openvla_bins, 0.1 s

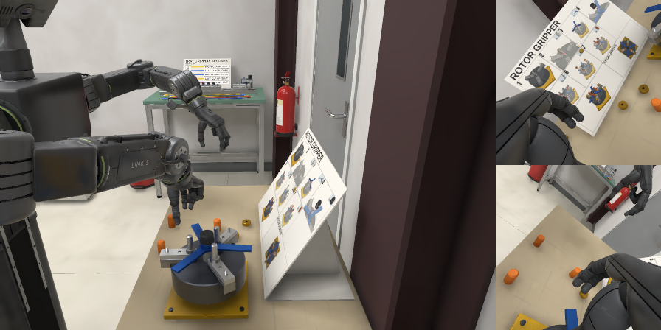R -146 106 760, 0 93 36, 16 -36 92, 55, tips 13 5 105, 20 73 105, 5 73 105, -9 34 54, -18 33 49. L -107 -60 1028, 1 93 38, -91 -14 38, 55, tips 13 -5 104, 20 -73 106, 6 -73 105, -8 -34 56, -18 -33 50. Base. Camera 542, -1 -93 -38

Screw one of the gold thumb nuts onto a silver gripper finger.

139 128 142 128 135 130 176 128 128 128 128 128 128 128 128 128 128 128 128 128 128 128 128 128 128 128 128 128 176 128 128 128 128 128 128 128 128 128 128 128 128 128 128 128 128 128 128
